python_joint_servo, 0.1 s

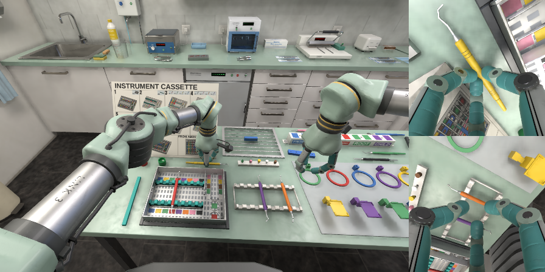R joints 110 53 -114 104 -109 95 24, 482 -313 136, 0 0 -100, -100 8 0, 24, tips 0 -20 146, 17 10 147, -17 10 147. L joints 85 -5 -106 40 -108 91 -167, 618 -13 11, 0 0 -100, -100 7 0, 4, tips 0 16 147, 7 -4 146, -6 -4 147. Torso joints 412. Base. Head 0 40. Camera 112 -3 572, 76 0 -65, 0 -100 0
right.servo_j([1.916, 0.931, -1.994, 1.821, -1.909, 1.660, 0.415])
right.gripper.move(0.024)
right.move_thumb(0.000, -0.020, 0.146)
right.move_index(0.017, 0.010, 0.147)
right.move_middle(-0.017, 0.010, 0.147)
left.servo_j([1.482, -0.087, -1.850, 0.692, -1.890, 1.589, -2.907])
left.gripper.move(0.004)
left.move_thumb(0.000, 0.016, 0.147)
left.move_index(0.007, -0.004, 0.146)
left.move_middle(-0.006, -0.004, 0.147)
torso.move(0.412)
base.move(0.000, 0.000, 0.000)
head.move(-0.001, 0.700)

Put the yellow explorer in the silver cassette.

right.move_thumb(0.000, -0.021, 0.147)
right.move_index(0.016, 0.010, 0.146)
right.move_middle(-0.017, 0.010, 0.146)
left.servo_j([1.484, -0.083, -1.850, 0.701, -1.890, 1.588, -2.902])
left.gripper.move(0.000)
left.move_thumb(0.000, 0.008, 0.144)
left.move_index(-0.001, 0.001, 0.142)
left.move_middle(0.002, 0.002, 0.142)
